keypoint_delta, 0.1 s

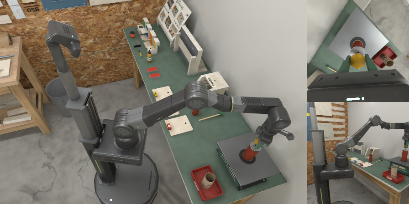R 554 1001 528, 0 100 0, -45 0 -90, 43. Base. Camera 1288, 1 79 62, 100 -2 0

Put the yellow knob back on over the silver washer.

R500509500498500495503500506 B500500500
